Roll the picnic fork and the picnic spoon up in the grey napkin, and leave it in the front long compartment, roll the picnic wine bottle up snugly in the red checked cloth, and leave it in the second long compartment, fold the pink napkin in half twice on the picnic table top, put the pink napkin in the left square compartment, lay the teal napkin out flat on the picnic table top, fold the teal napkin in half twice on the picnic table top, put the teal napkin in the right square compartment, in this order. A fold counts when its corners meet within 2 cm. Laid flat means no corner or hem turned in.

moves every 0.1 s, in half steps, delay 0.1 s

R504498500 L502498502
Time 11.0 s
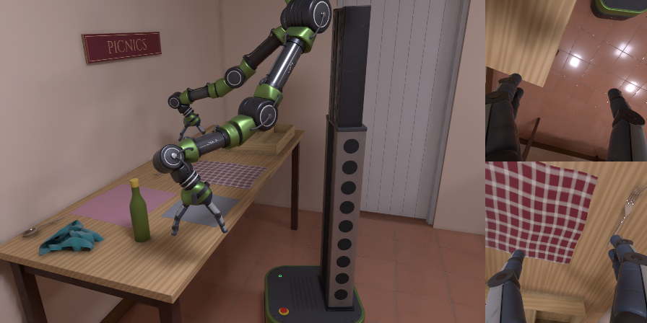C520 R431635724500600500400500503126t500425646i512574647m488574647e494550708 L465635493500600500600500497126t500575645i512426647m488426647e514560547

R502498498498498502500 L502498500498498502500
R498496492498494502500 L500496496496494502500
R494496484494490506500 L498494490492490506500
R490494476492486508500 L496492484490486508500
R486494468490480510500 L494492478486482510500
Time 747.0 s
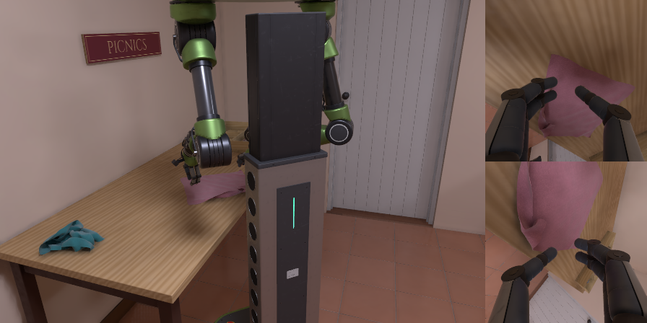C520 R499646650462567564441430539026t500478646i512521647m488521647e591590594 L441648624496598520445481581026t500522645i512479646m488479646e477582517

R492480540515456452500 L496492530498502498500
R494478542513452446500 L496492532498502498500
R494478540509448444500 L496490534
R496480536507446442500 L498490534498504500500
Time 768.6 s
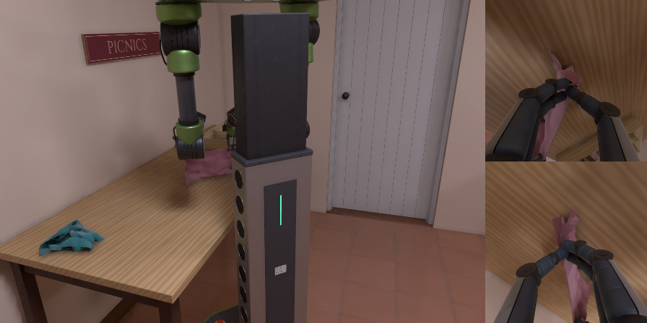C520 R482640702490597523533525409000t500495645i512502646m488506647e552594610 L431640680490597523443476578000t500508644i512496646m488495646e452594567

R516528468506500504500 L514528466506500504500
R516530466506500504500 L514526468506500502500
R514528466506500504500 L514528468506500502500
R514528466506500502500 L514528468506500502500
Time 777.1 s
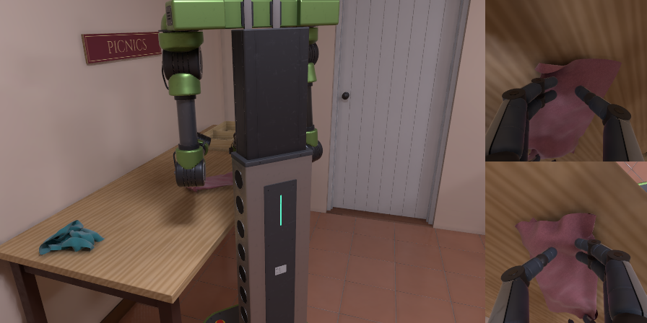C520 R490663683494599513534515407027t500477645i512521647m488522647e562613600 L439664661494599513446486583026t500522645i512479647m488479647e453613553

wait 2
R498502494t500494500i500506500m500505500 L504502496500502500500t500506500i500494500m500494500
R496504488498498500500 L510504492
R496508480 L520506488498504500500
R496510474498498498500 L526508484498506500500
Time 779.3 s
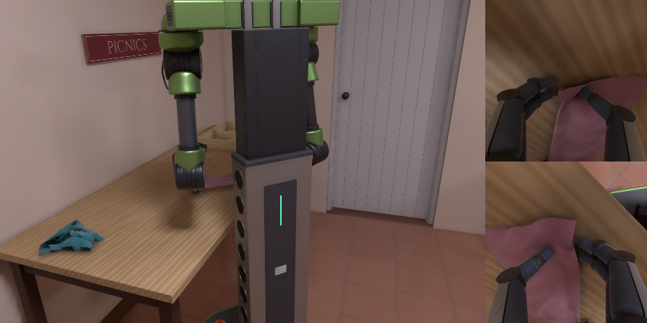C520 R498672676496600507537508408038t500472645i512527647m488527647e567612595 L438672649496600508457491590038t500528645i512473647m488473647e454612543

R510500502
hold
hold
hold
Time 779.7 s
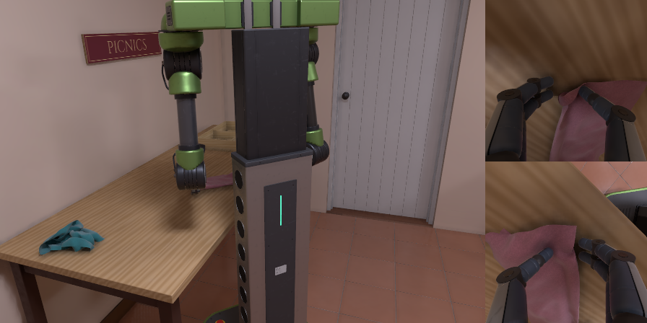C520 R499672676496600507537508408038t500472645i512527647m488527647e567612594 L437672649496600508457491590038t500528645i512473647m488473647e454611543

hold
R500500498
R500502498
hold
R500502500
R500504500
hold
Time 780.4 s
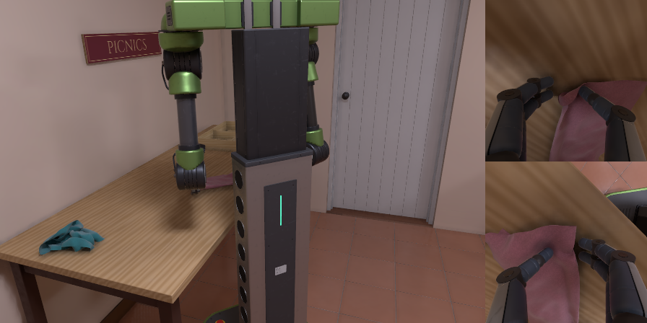C520 R499672676496600507537508408038t500472645i512527647m488527647e567612594 L437672649496600508457491590038t500528645i512473647m488473647e454611543

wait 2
Rm500501500
L500498498
L502492498
L502486498498500498500
R500502498m500501500 L504478498
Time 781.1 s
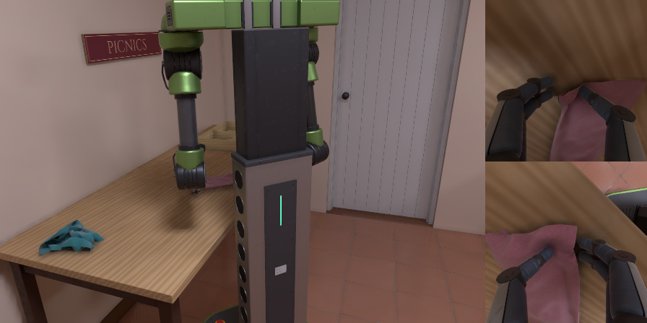C520 R499672676496600507537508408038t500472645i512527646m488527647e567612594 L437671649496600508457491590038t500528645i512473647m488473647e454611543

L506472498496500498500
L510468498494500498500
L512470496494500496500
L514480496494500496500
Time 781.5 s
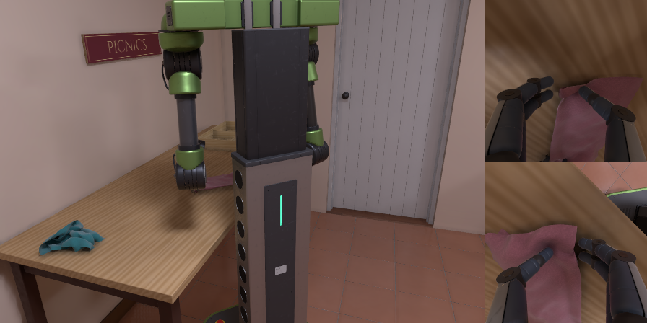C520 R499672676496600507537508408038t500472645i512527646m488527646e567612594 L438667648498600506456494590038t500528645i512473647m488473647e454612544

L518488496
Ri500501501 L526494498496500498500
L532498498
L538498500496500498500
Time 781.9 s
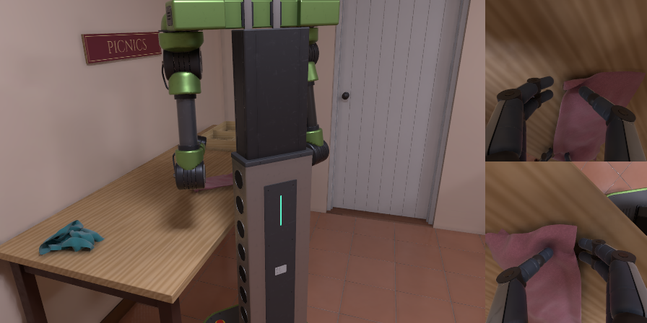C520 R499672676496600507537508408038t500472645i512527646m488527646e567612594 L442665648499600503456497590038t500528645i512473647m488473647e453612544

L540500500
L540500500
L538500502498500498500
L532502502496500498500
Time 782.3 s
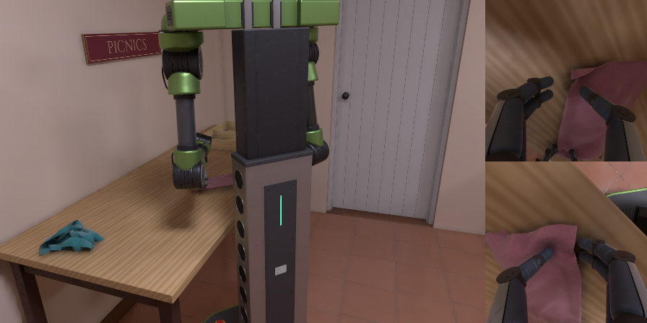C520 R499672676497600507537508408039t500472645i512527647m488527646e567612594 L448665648500600502456498590038t500528645i512473647m488473647e452612545

L528506502496500498500
L522520500496500498500
L516528498494500498500
L508530498
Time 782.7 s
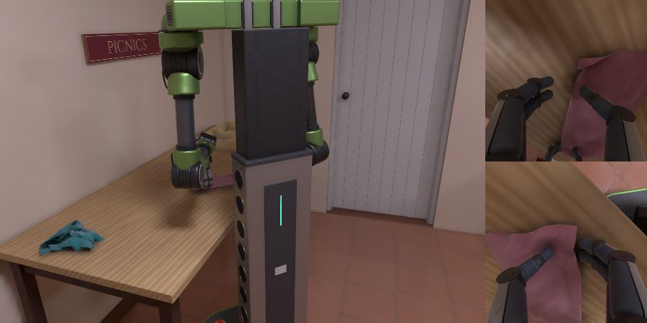C520 R499672676497600507537508408039t500472645i512527647m488527646e567612594 L453667648501600500456501590038t500528645i512473647m488473647e451612547

L500524496496500498500
L488516492
L478510488
Ri500502501 L470508484
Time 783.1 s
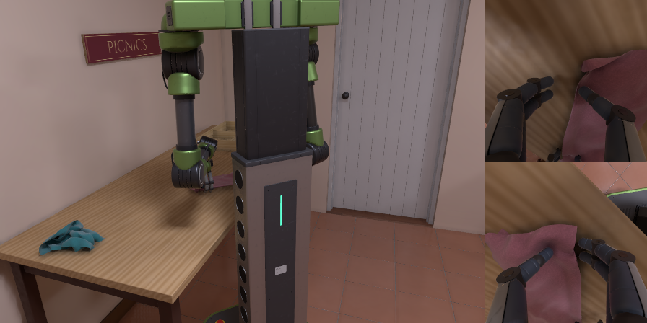C520 R499672676497600507537508408039t500472645i512527647m488527646e567612594 L452671647502600497456503590038t500528645i512473647m488473647e451612547

L466506482
L466504482
L468502482
L468502484
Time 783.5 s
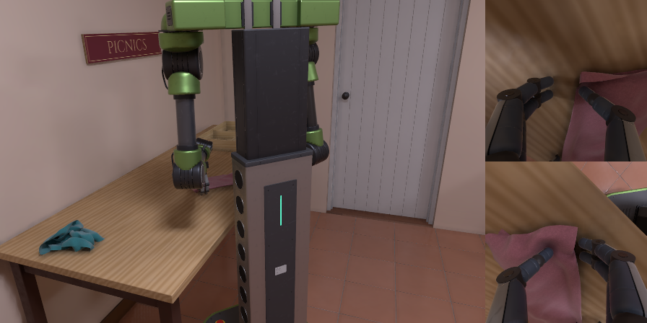C520 R499672676497600507537508408039t500472645i512527647m488527646e567612594 L447672645502600497456503590038t500528645i512473647m488473647e453612544

L470502482
L470502482
L470500484
Ri500502500 L472500486
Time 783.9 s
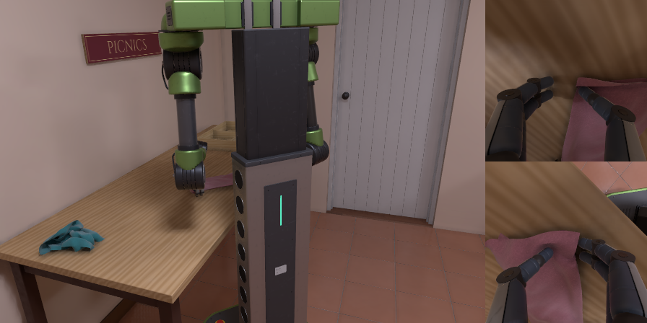C520 R499672676497600507537508408039t500472645i512527647m488527646e567612594 L442672642502600497456503590038t500528645i512473647m488473647e454611542

L476500488
L482500490
L486500492
Rm500499500
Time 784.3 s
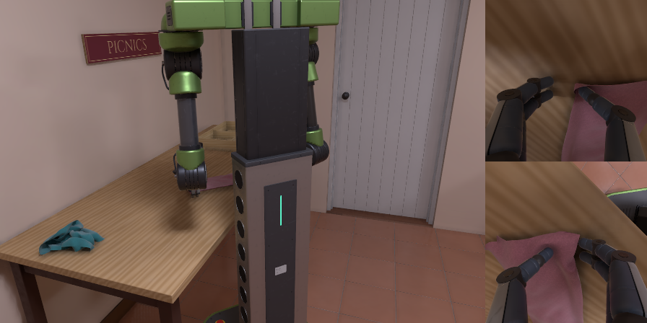C520 R499672676496600507537508408039t500472645i512527646m488528646e567612594 L438672641502600497456503590038t500528645i512473647m488473647e456611541

Ri500502501
hold
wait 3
R500500500496500498500
R500502500492500496500
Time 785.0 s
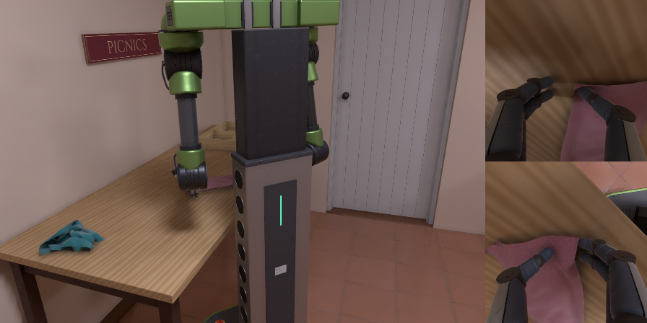C520 R499672676497600507537508408038t500472645i512527646m488527646e567612595 L437672640502600497456503590038t500528645i512473647m488473647e456611541

R500502500488500494500 Lt500501501
R500500500486500492500
R500500500486498492500
R500498500486500494500
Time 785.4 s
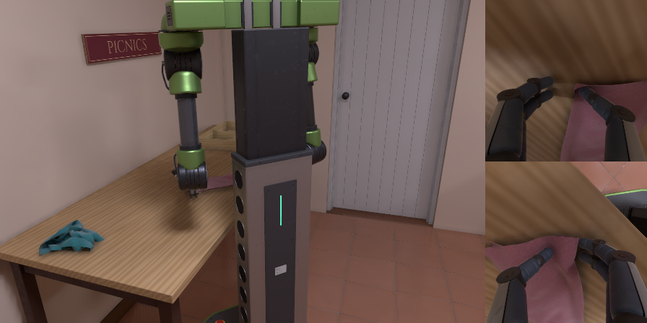C520 R499673676500600500538500407039t500472645i512528647m488527646e564612597 L437672640502600497456503590039t500529646i512473647m488473647e456611541

Ri500499500
Lt500500499
hold
Ri500499499
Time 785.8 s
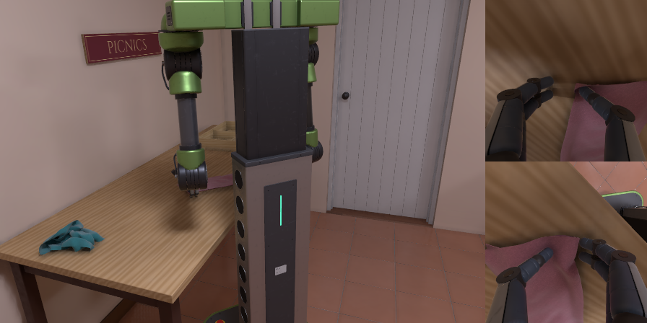C520 R498672676502600495538495407039t500471645i512527647m488527646e562613599 L437672640502600497456503590039t500529645i512473647m488473647e456611541

hold
hold
Rt500501500
hold
R500502498
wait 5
L498498498
Rt500500501 L494500498
L490500494
L486500492
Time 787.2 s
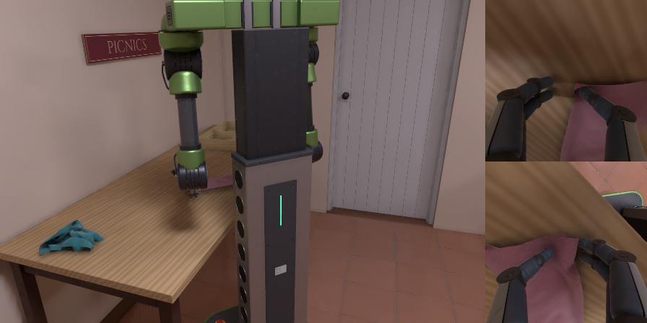C520 R498672676502600496538495407038t500472646i512527646m488527646e562613599 L436672640502600497456503590039t500529645i512473647m488473647e456611541

L484500490t500499500
L482500490
Rt500499500 L482500490
L482500492
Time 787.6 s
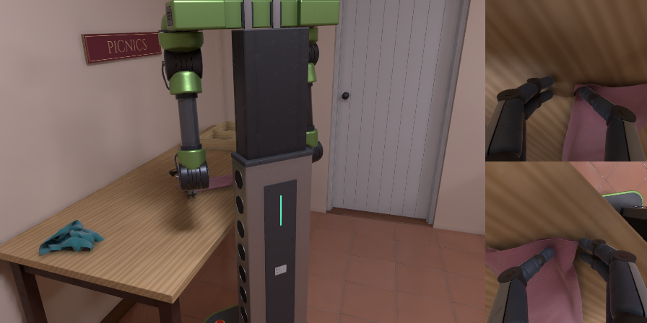C520 R498672676502600496538495407038t500472646i512527646m488527646e562613599 L434672639502600497456503590038t500528645i512473647m488473647e457611540

L482500492
L482500492t500500501
L486500492
L490500494
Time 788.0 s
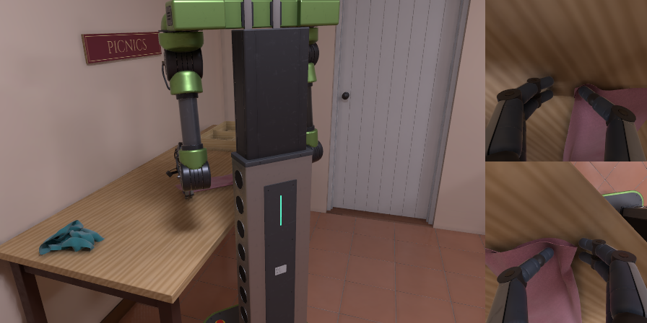C520 R498672676502600496538495408038t500472646i512527646m488527646e562613599 L431672638502600497456503590038t500528646i512473647m488473647e459611540

L494500496
hold
Rt500498500
hold
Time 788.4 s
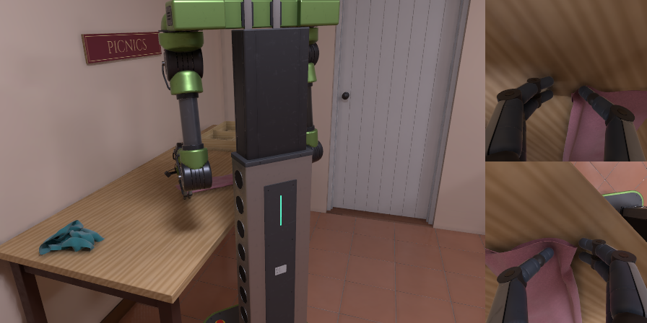C520 R498672676502600496538495408038t500472645i512527646m488527646e562613599 L430672637502600498457503590038t500528646i512473647m488473647e459611540

Lt500500499
R502502500500500498500
hold
L500500498498498500500
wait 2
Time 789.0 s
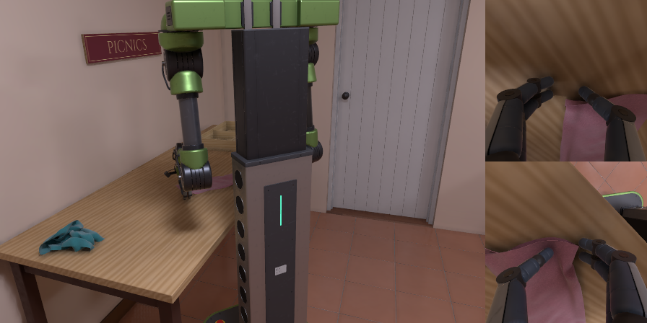C520 R498672676502600496538495408038t500472645i512527646m488527646e562613599 L429672637502600497456504590038t500528645i512473647m488473647e459611540

hold
hold
R502496498t500496500i500503500m500503500 L500492498502500500500t500503500i500497500m500497500
R502488498502500502500t500495500 L498484498
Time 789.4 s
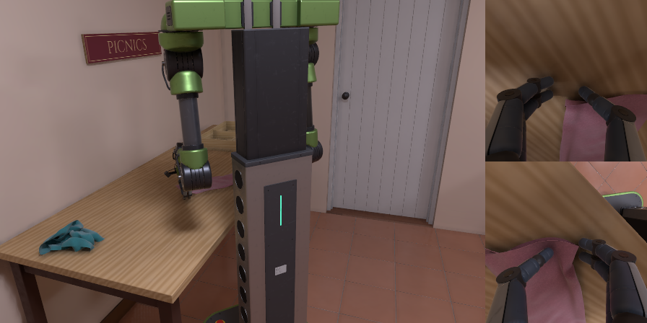C520 R498672676502600496538495408039t500471645i512528646m488527646e562613599 L429672637502600497456504590039t500528645i512473647m488473647e459611540

R502478498 L498472498504500502500
R500468498506500504500t500499500i500501500 L496464498506500502500
R500460498506500504500t500501500 L496458498506500502500
R500456500506500506500 L494456500508500500500
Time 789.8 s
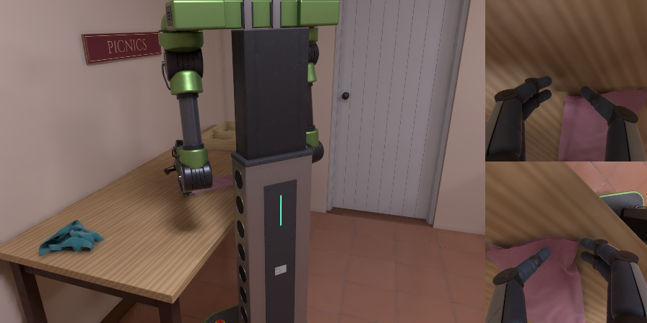C520 R498668676501600498538498407045t500468645i512530646m488530646e563613598 L429667637501600500456501590044t500531645i512470647m488470647e460610539

R502456504504500508500 L494456506508498498500
R502458508502500512500 L492458512510496494500
R502460516502502512500 L490460522510496494500
R500462522502502512500 L490462528510496492500
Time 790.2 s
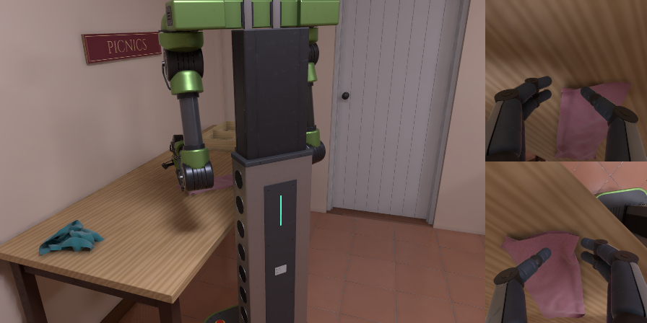C520 R498661678495600500538502407044t500469645i512530646m488530646e564612596 L427660639503600505454497589044t500531645i512470647m488470647e461610539

R500462528502500512500 L490462536510496492500
R498462532502500512500 L490462542510494492500
R498464538502500512500 L493464548510494494500
R496466542502500512500 L495466550510494494500
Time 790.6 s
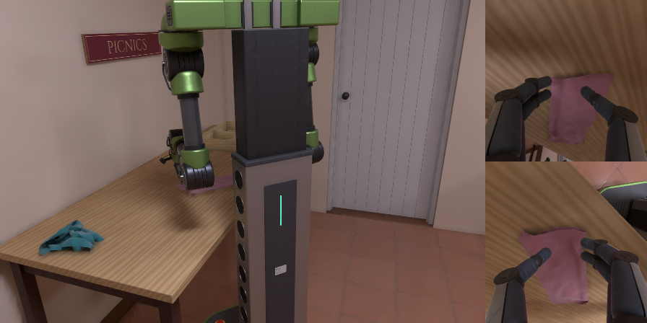C520 R498655683488599501537506407044t500469645i512530646m488530646e562613597 L426654646508599511452494587044t500531645i512470647m488470647e459612545

R497470544500500512500 L497472552508496494500
R497474544502500512500 L497476552508496494500
R498480536 L497482544506498494500
R498484528502502506500 L496486534506498496500
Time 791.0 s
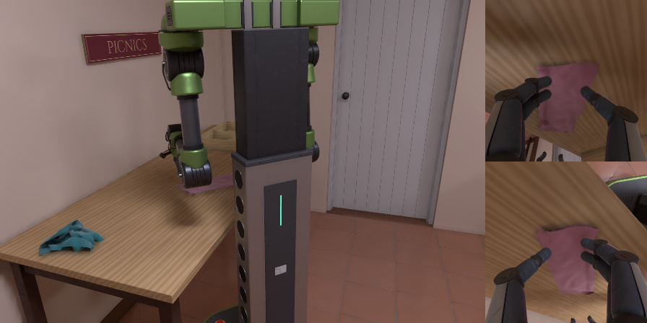C520 R497650690482598502537509407044t500469645i512530646m488530646e558613601 L425650655511598515449492586044t500531645i512470647m488470647e457613552

L498490520
R500494506500500502500
hold
hold
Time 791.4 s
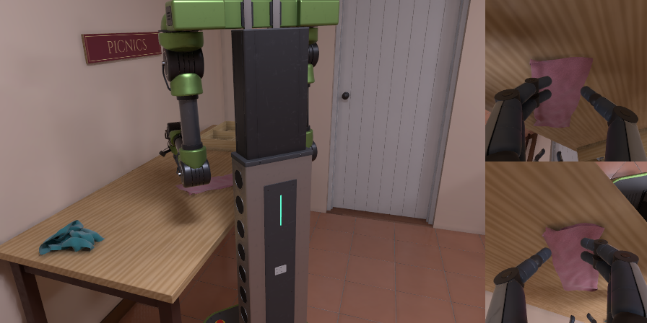C520 R497649693480598502536509407044t500469645i512530646m488530646e557613602 L425649658512598517449492585044t500531645i512470647m488470647e456613554

hold
R500502490t500503500i500497500m500498500 L506502494t500497501i500503500m500503500
R500502480500500498500i500498500 L510504488498500502500t500497499i500503499m500503499
R498506464500500496500i500498500 L520508478496502504500t500498500i500502500m500503500
R495508452500500492500t500503500i500498500m500497500 L528514470494502506500t500496499i500503499m500503499
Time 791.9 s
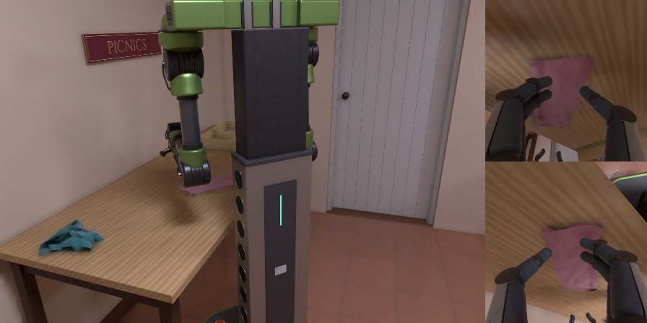C520 R497650691481598502536509407040t500471645i512528646m488528646e558613601 L426649657511598516449492586039t500528645i512472646m488472646e456613552

R495514442500500490500t500500501i500500501m500500501 L534520464492504506500t500500501i500501500m500501500
R495520440500500488500t500504499i500497499m500497499 L536524462490504506500
R493528440498500488500t500499500i500499500m500501500 L536528464490506506500i500499500m500499500
R493530444498500488500i500499500m500500499 L534530468490506508500
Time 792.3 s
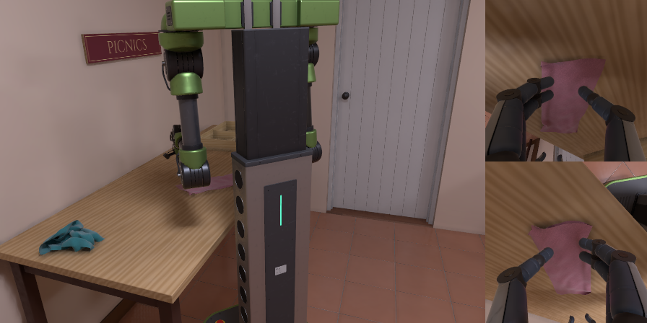C520 R496652682487599502537507407036t500473645i512527646m488526646e563613597 L431653651508599511451494587037t500528646i512473646m488474646e457612547

R493534450498500488500i500501500m500501500 L532534472490506508500
R495536456498500488500t500499500i500501500 L528536476490504508500
R498538466500498488500 L522538482490504508500
R498540472500498488500 L516540486490504506500
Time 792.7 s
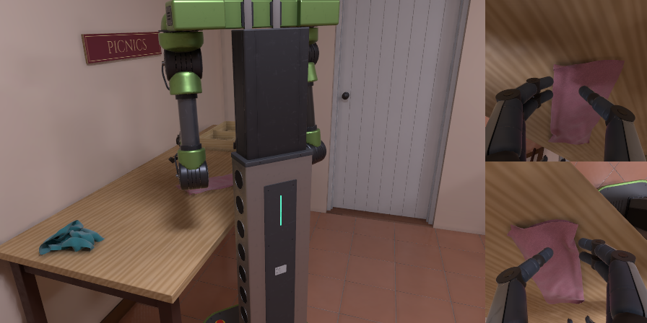C520 R495658674494600501537503407038t500472645i512527646m488527646e566612596 L436658647503600505454497589038t500528646i512473646m488473646e456611543

R498542482500500490500 L510542492492504506500
R500546488498500492500 L506544496494502504500
R500546496 L504544498
R500542498 L502542498
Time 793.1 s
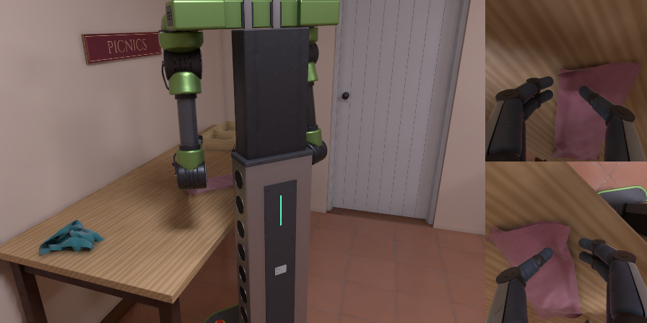C520 R495665671499600500538501407039t500472645i512527646m488527646e566612597 L438666645500600501456499590038t500528646i512473646m488473646e455612544

R500534500 L500534498
R502526498 L500526498
R502516498
hold
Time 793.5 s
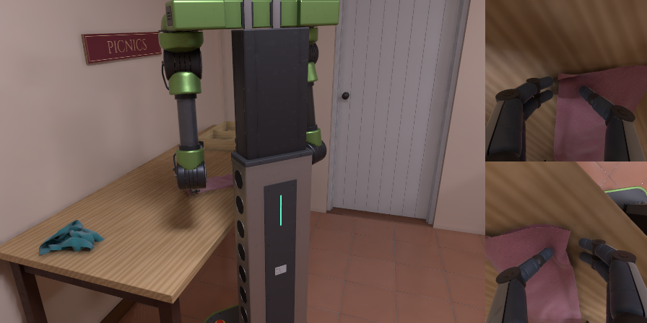C520 R495671671500600500538500407039t500472645i512527646m488527646e566612597 L438671645500600500456500590038t500528646i512473646m488473646e455612544

hold
hold
hold
R500500498 L502502498
R500502498 L502504498
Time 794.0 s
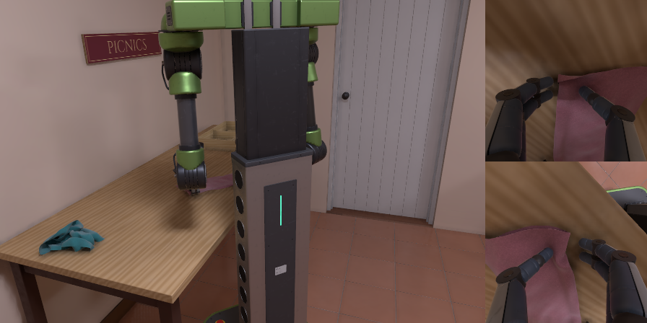C520 R495672671500600500538500407039t500472645i512527646m488527646e566612597 L438672645500600500456500590038t500528646i512473646m488473646e455612544

R500504500 L502506498
R500506500 L500506500
R500508500 L500506500
R500508498 L500508498
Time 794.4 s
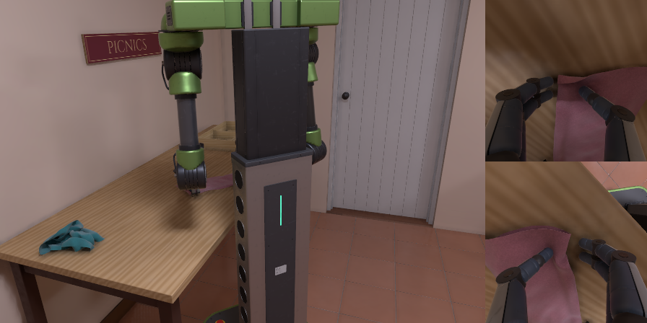C520 R495673671500600500538500407038t500472645i512527646m488527646e566612598 L438673645500600501456499590038t500528646i512473646m488473646e455612544

hold
Lt500501500
Rt500500501
hold
Ri500500501 Lt500501500
Rt500499501
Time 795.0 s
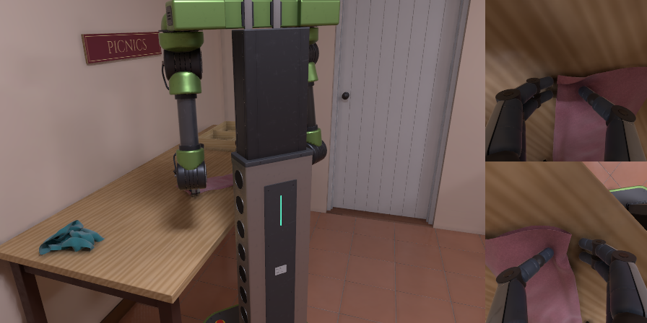C520 R495673671499600501538501407038t500472645i512527647m488527646e566612597 L438673645500600501456498590038t500528645i512473646m488473646e455612544

R502508498t500503500i500497500m500497500 Lt500497500i500504500m500503500
R500508502t500505500i500495500m500496500 L500504502m500504500
R498506506 L498504506i500504500
R496506508t500505500i500495500m500496500 L496504508t500497500i500504500m500504500
R496506508t500504500i500495500m500496500 L496504508t500497501i500504501m500504501
